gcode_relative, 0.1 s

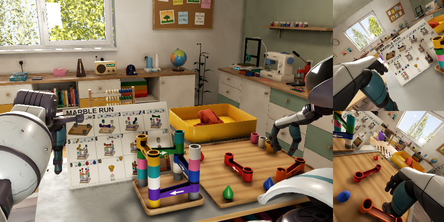R 628 -359 117, 1 0 -100, 99 16 1, 34, tips 21 30 153, 34 85 154, 9 85 154. L 807 445 206, 20 -6 -98, -94 26 -21, 119, tips 22 14 152, 30 -130 154, 6 -130 154. Camera -97 578 604, 83 -47 -29, -49 -87 1

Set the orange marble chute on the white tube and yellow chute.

T1 G91 G1 X-4.5 Y-6.1 Z-5.4 A0.0 B0.0 C0.0 S34.5
